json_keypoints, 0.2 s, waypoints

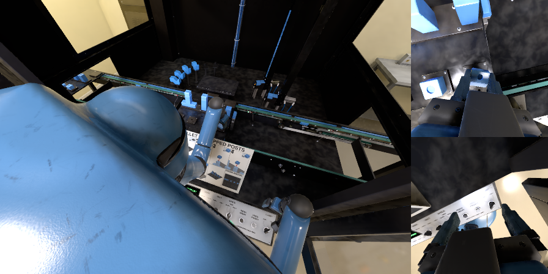R 407 -67 113, 8 3 -100, 26 -97 0, 94. L 538 452 198, 34 5 -94, 15 -99 0, 37. Base. Head 51 53. Camera 77 58 854, 38 47 -80, 77 -63 0
{"right": {"points": [396.7, -70.2, 232.8, 391.9, -12.1, 113.4, 421.4, -122.2, 113.1]}, "left": {"points": [497.1, 446.5, 310.6, 541.9, 424.0, 197.9, 533.5, 480.1, 197.7]}, "base": [0.0, 0.0, 0.000], "head": [0.884, 0.923]}

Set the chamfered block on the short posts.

{"right": {"points": [396.8, -70.0, 232.7, 392.5, -11.8, 113.4, 421.3, -122.1, 113.0]}, "left": {"points": [497.6, 446.9, 322.1, 539.4, 442.3, 209.3, 536.4, 462.0, 209.2]}, "base": [0.2, -0.3, 0.000], "head": [0.877, 0.923]}
